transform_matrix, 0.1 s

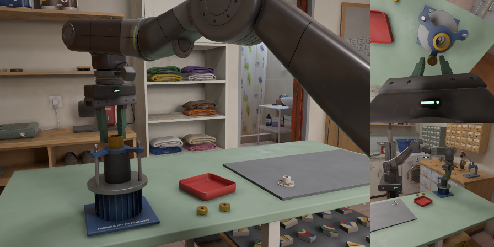R 553 529 177, 0 0 -100, -71 70 0, 38. Camera -165 350 318, 99 1 -16, 1 -100 -1
matrix: -0.704 -0.710 0.003 0.553 -0.710 0.704 -0.003 0.529 0.000 -0.004 -1.000 0.177; gripper: 0.038

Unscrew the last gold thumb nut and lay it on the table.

matrix: -0.864 -0.504 0.001 0.553 -0.504 0.864 -0.004 0.529 0.001 -0.004 -1.000 0.177
